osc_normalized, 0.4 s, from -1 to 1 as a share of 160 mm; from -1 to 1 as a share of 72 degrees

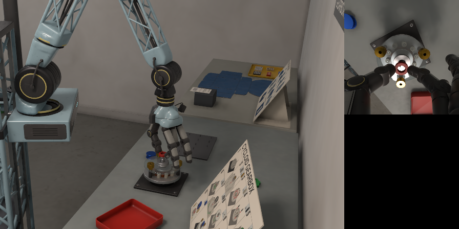R 495 -147 127, 0 0 -100, 60 -80 0, 23, tips 0 -24 175, 30 96 176, 0 22 178, -30 96 176. Camera 334 -1448 792, 13 92 -37, 99 -12 5

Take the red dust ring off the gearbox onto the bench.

[-0.044, 0.313, 0.103, 0.002, 0.002, -0.296, 0.89, 0.000, 0.000, 0.000, 0.000, -0.010, 0.007, 0.000, 0.000, 0.000, 0.000, -0.010, 0.007]
